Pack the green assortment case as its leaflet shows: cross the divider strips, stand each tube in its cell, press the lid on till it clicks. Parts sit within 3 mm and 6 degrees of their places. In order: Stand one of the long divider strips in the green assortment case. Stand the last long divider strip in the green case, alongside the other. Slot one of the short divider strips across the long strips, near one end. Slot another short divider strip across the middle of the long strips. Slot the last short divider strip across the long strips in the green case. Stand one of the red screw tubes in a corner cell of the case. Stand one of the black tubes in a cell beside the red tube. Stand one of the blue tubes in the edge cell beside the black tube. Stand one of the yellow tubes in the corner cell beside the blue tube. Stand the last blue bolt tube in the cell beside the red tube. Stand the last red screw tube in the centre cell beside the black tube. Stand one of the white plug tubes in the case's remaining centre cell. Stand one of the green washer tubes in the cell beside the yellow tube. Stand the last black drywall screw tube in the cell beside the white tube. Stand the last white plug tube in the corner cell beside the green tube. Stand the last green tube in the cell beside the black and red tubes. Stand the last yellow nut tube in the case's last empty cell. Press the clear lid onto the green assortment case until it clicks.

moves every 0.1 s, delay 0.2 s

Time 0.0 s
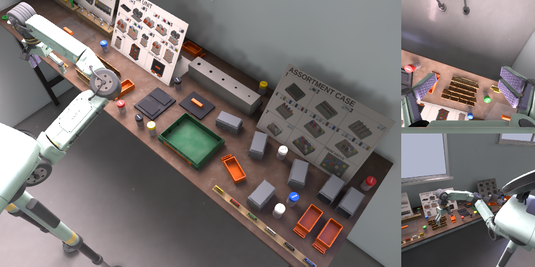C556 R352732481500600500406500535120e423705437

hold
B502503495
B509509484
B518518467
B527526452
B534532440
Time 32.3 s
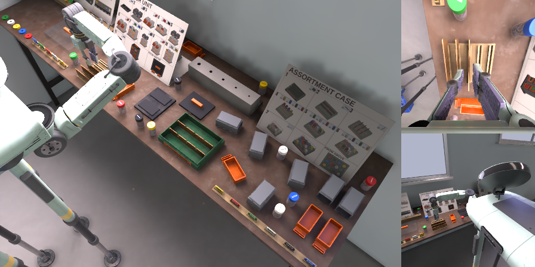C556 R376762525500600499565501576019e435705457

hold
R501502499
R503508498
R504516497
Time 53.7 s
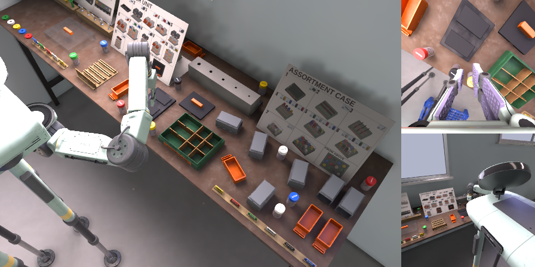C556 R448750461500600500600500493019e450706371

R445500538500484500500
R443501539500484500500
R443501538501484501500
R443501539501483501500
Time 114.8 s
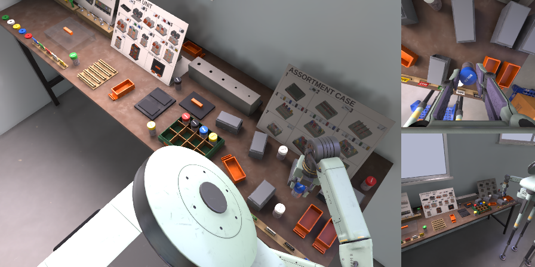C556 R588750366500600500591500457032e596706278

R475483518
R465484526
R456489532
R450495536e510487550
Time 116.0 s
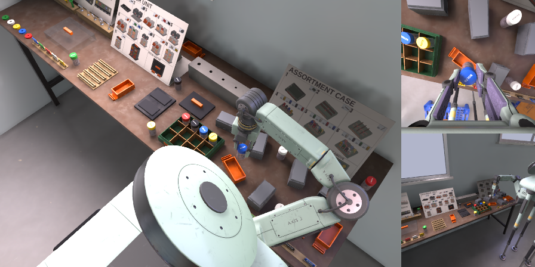C556 R538743401501600499591499457032e599696332

R447499538e470499558
R448499537e467507558
R449500539e463507554
R450501540e459502548
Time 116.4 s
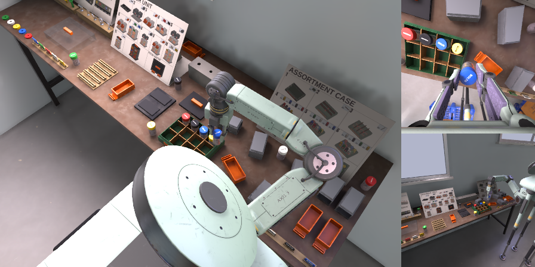C556 R516742416501600499590499457032e588695358

R450500538
R448502537
R453509534
R461516529
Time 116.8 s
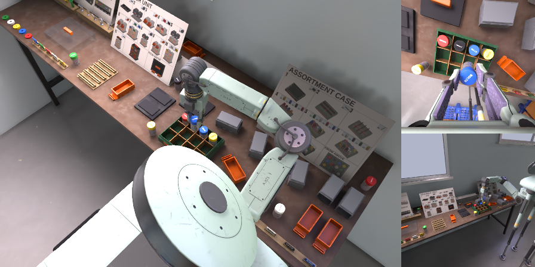C556 R495742431501600499591499457032e570696379

R474519520
R485517511
R495511505
R499504502
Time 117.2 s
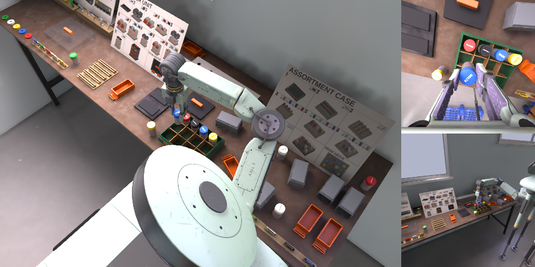C556 R480748441501600499591499458032e554698390

hold
hold
R501507502
R501515503
R501522503
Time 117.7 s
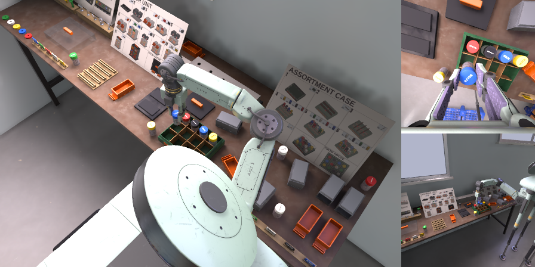C556 R479750442500600500591500457032e553700391

R500525501
R500527500
R500526500
R500519500
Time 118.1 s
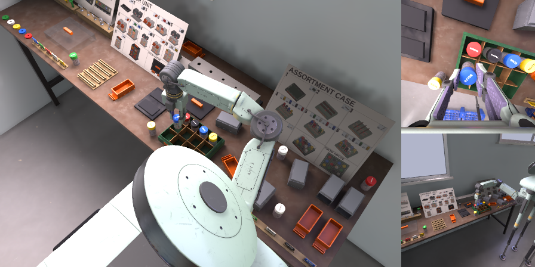C556 R479760443500600500590499457032e554703392

R500514499
R500507500
R500502500
hold
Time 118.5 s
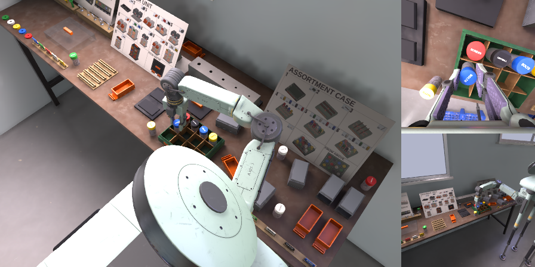C556 R479767443500600500591500458032e555707393

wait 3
R501501500
R501502500
R500504500500500500514
R500503500500500500510
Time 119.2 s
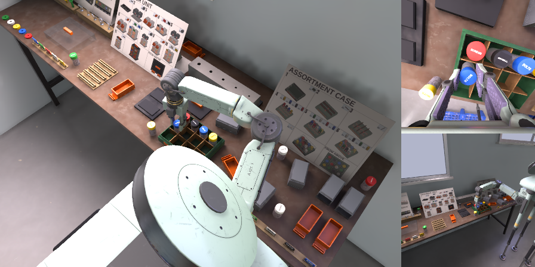C556 R479768443500600500591500457032e555707393

hold
R500500500
hold
hold
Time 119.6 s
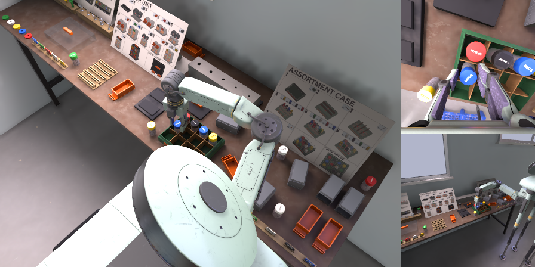C556 R480769443500600500591500457042e555708393

hold
R500499500
R500496500
R500488500
R500479500500501500513
R503467499500503500500
R509460496500506500500
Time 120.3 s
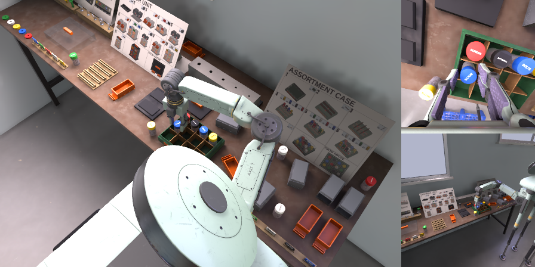C556 R480767443500600500591500457043e555707393

R528465490500509500500e521485482
R547477485500511500500
R560489481500511500500
R564496479500510500500
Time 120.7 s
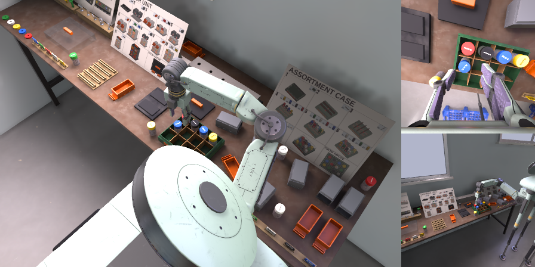C556 R484752441500600500587500451055e558700389

R564499477499509500500
R564500476499509500500
R565500475499510500500e540505454
R563500476499510500500
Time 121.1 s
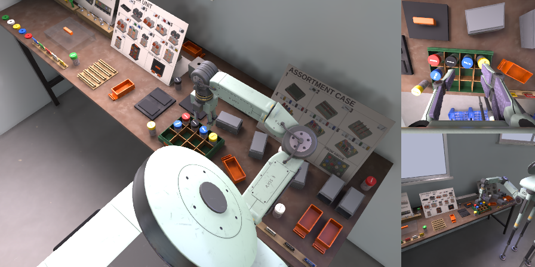C556 R509749433500600501579501438055e577698374

R564500477499510500500
R564500477499509499500
R563501478499509499500
R563502478499510500500
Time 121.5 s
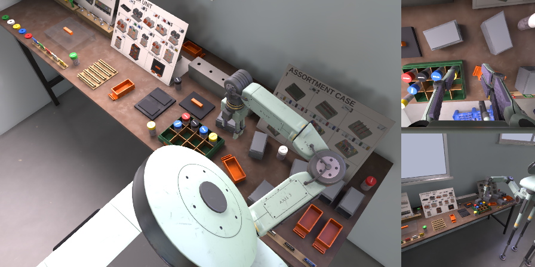C556 R536749424499600501569501428056e593700354

R564502479499510500500
R564500480500510499500e512509459
R563499480500509499500
R564500479500510500500
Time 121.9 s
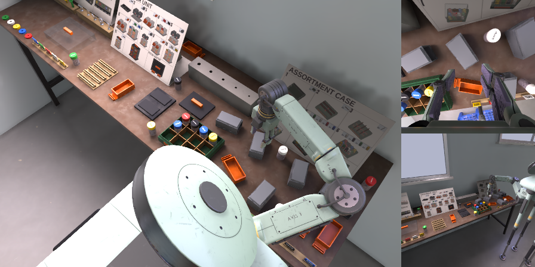C556 R562749415499600500559501419056e601702335

R564500478499510500500
R563500478499510499500
R564500478500509499500
R563501478500509499500
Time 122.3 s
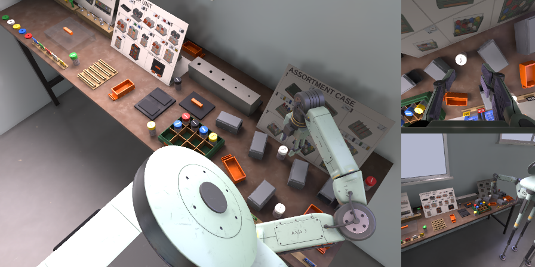C556 R588749407499600500547501412056e604706320

R564501478500510499500
R562500479500510499500
R563500478500510499500e501505492
R562501478500510499500e502507497
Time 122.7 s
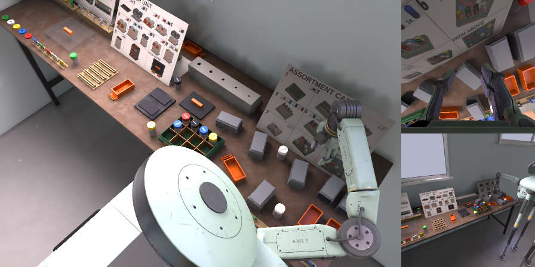C556 R614749398499600500535501406055e605707310

R561501479500509499500e502504503
R563501479499509499500
R556507482499509499500
R546514484500509499500
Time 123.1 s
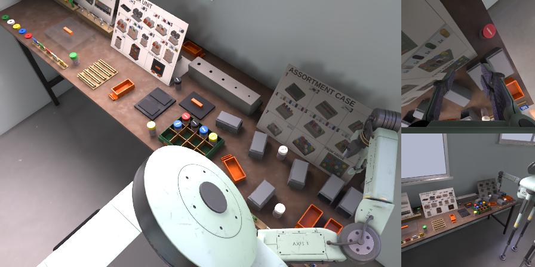C556 R640750389499600500521501402056e605710309

R531518489500507499500
R519516494500504498500
R508511499
R502504501
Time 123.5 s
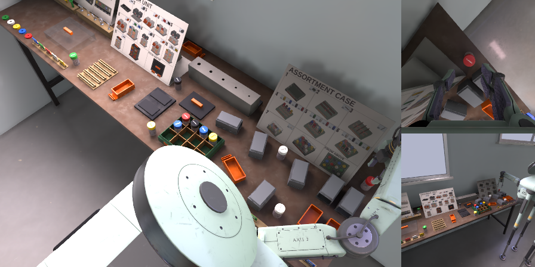C556 R659754382498600500510500400056e606712312

hold
hold
R500500501
R500502501
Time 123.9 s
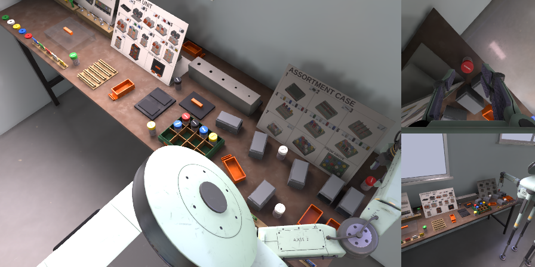C556 R661757382500600500509500400056e606713313

R500509500
R500517500
R501524500
R501526500500501500470
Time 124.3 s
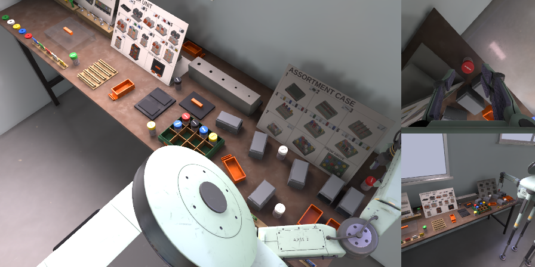C556 R661758382500600500509500400055e607714312

R500523500
R499516500
R499508500
R500503500
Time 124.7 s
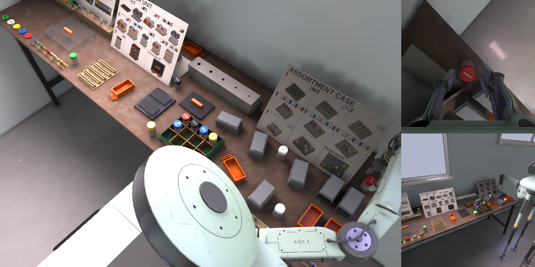C556 R662768382500600500508500400052e607719311

hold
hold
hold
R500498500
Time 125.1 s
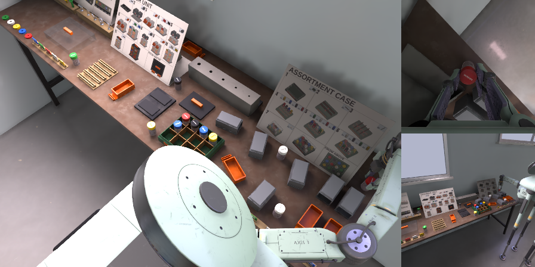C556 R661770382500600500508500400032e608720311

R500489500500500500504
R501478500
R501465501
R500458501
R499461501
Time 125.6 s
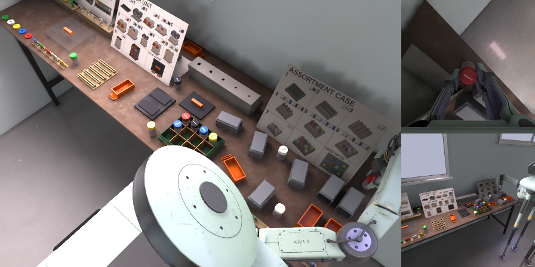C556 R662766382500600500508500400032e607717311

R499472500
R500486500
hold
hold
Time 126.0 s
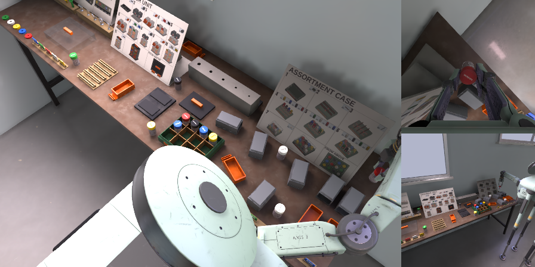C556 R661751383500600500508500400032e606710314

hold
hold
R493494503
R483488506
R469483510
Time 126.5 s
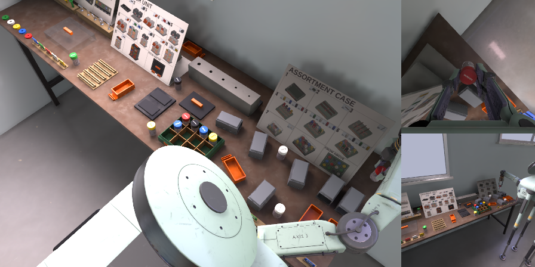C556 R662750383500600500508500400032e606710315

R456483513
R445488517
R438495519
R435499521e499499495
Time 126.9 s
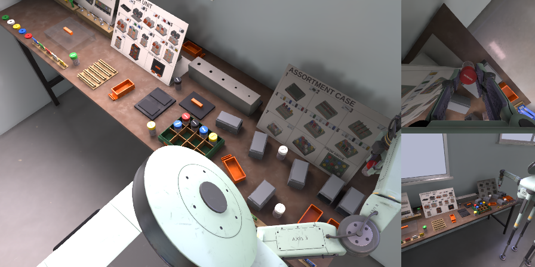C556 R650744386501600500508500400032e605706311

R434501522
R433501522
R436500520
R435499520
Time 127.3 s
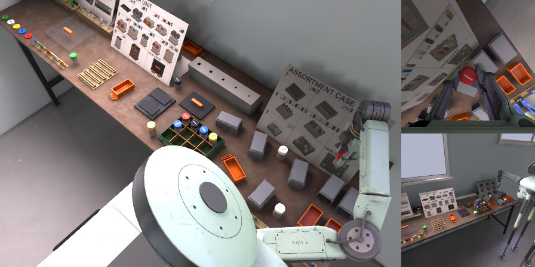C556 R624743394501600500508500400032e604704309

R436499520
R435500520
R435501520
R434500521
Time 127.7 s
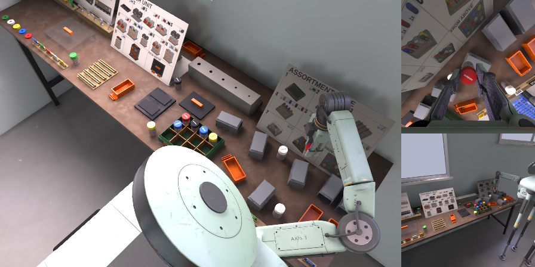C556 R598743402501600500508500400032e603701314

R433498523e493491536
R434498522e492493539
R435499521e493503545
R436500519e491504546
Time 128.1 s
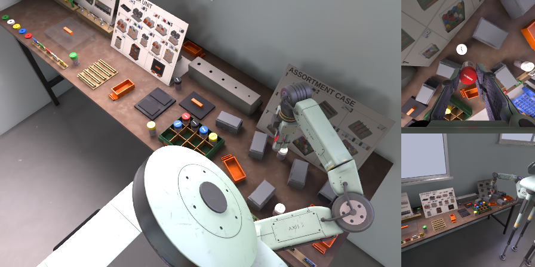C556 R571743410501600500508500400032e600696326

R435501520e485499547
R434500520e481502551
R436499520e478506552
R436500521e473502550
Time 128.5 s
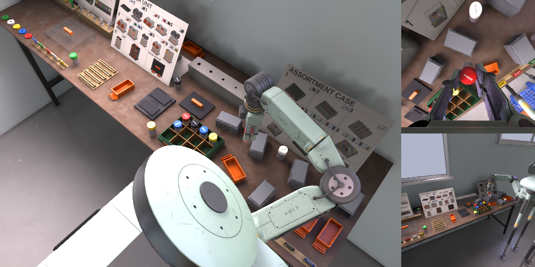C556 R544743418501600500508500400032e595696345

R437499521
R437499521
R439501521
R443507520
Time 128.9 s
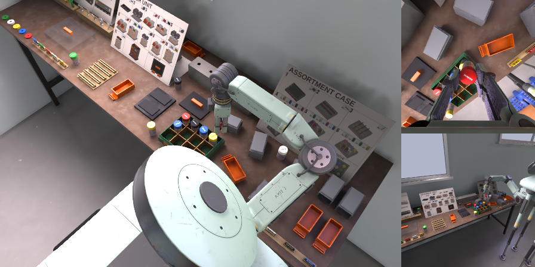C556 R518743426501600499508499400032e583695365

R451514517
R466517511e479509522
R480516506
R492510503501500501500
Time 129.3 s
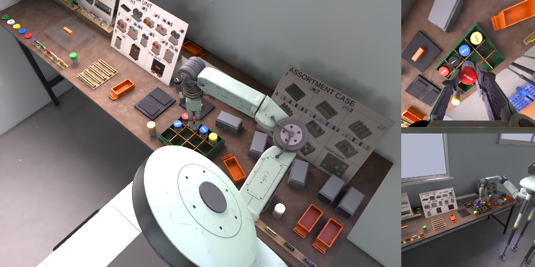C556 R495745433501600499508499400032e567694380

hold
hold
hold
R501507500
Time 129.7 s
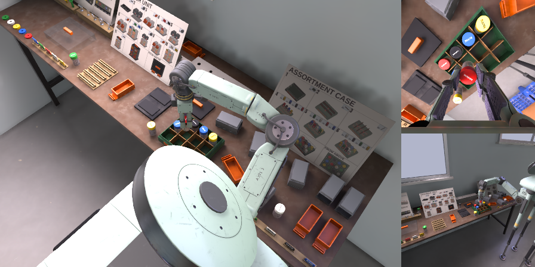C556 R489750434500600500508500400032e563696384

R501514500
R501522500
R500526500
R499529501
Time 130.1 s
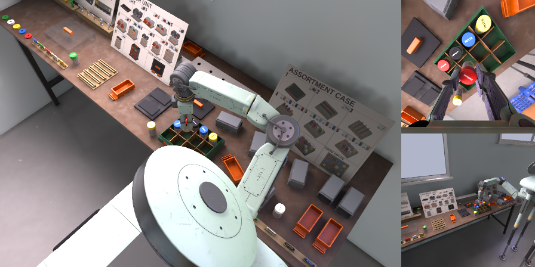C556 R489753435500600500508500400032e564697384

R499526501
R499521500
R500514500
hold
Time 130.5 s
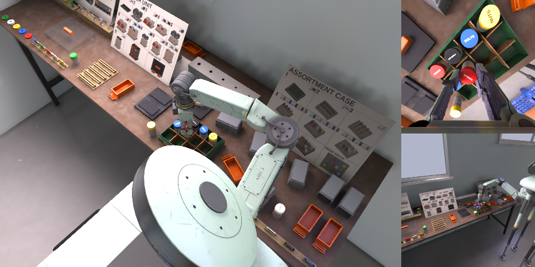C556 R489764435500600500508500400032e565702386

R500502500
hold
hold
R500500499
R500501498
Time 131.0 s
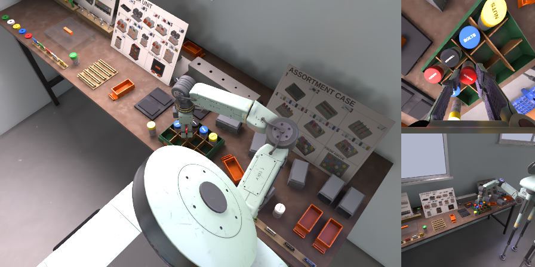C556 R489768435500600500508500400032e565703386

R500502498
R500503499500500500514
R500502499500500500510
hold
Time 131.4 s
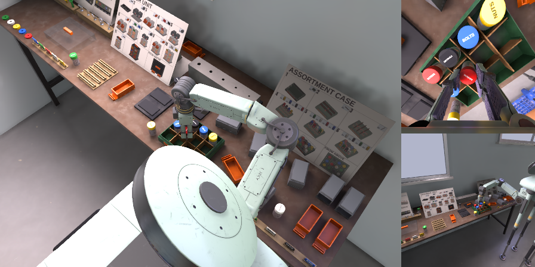C556 R489768434500600500508500400032e565703386

R500500500
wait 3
R500498500
R500496500
R499488500
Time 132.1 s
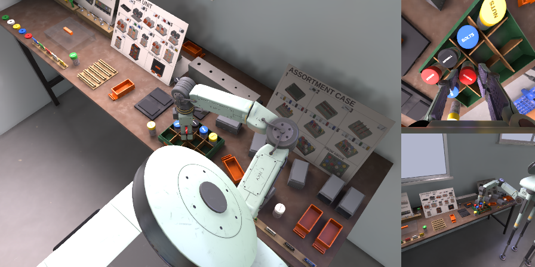C556 R489769434500600500508500400042e566704386

R500479499500500500514
R504467498
R511460497
R530464494e518489480
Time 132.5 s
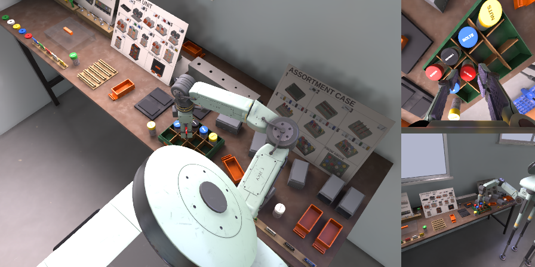C556 R489764434500600500508500400044e565701385

R550475490
R563488487
R566497486
R566502486
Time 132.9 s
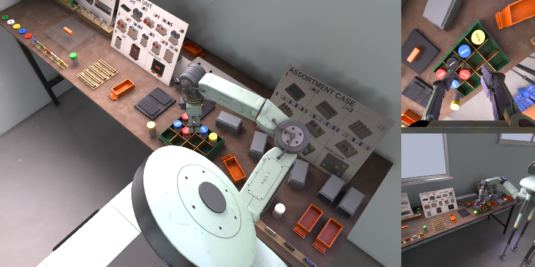C556 R500750432500600500508500400056e572697377

R568502486e535511459
R569500486
R567500487
R567500486
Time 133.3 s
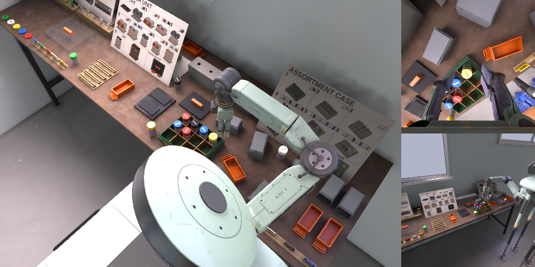C556 R527749426500600501508501400056e589699360

R567501485
R566501484
R565501484e514513465
R559506486
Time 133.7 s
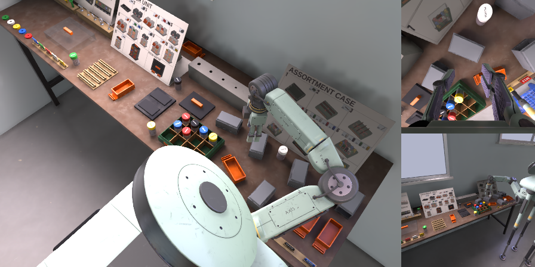C556 R555749421499600500508501400056e599703343

R550512489
R534517493
R520517496
R508512499
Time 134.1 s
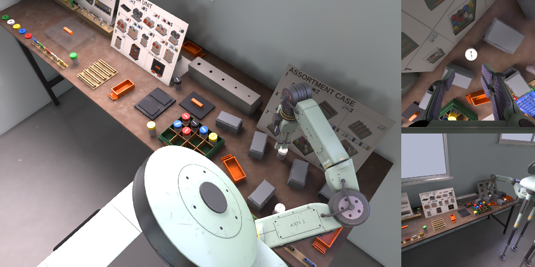C556 R579752415499600500508500400056e604708330

hold
hold
hold
hold
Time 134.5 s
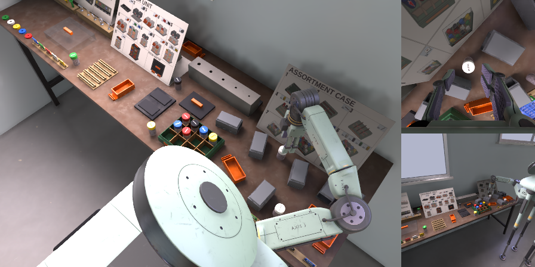C556 R585756415500600500508500400056e605711328

hold
R500509500
R500518500
R500525499
R500526499500499500470
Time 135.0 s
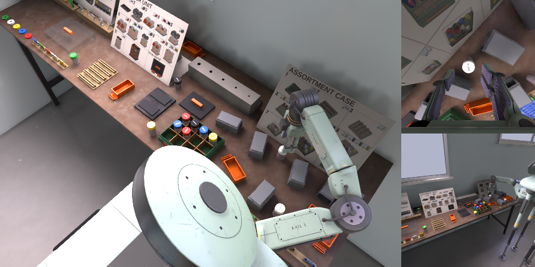C556 R584757415500600500508500400056e605711328

R499523499
R500516501
R500509500
hold
